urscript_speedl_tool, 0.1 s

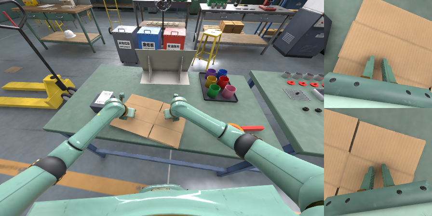R 61 572 380, -8 93 37, 98 0 20, 20. L -198 569 401, 10 87 48, 98 1 -21, 20. Base. Head -3 52. Camera 1358, 0 79 62, 100 0 0

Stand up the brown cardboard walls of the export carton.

speedl(in_tool([-0.016, 0.083, -0.007, 0.04, 0.05, -0.19]), a=5) # right
rq_move(209) # right
speedl(in_tool([-0.041, 0.087, -0.021, 0.11, -0.18, -0.18]), a=5) # left
rq_move(208) # left
set_base([0.000, 0.000, 0.00])
set_head([0.00, 0.00])
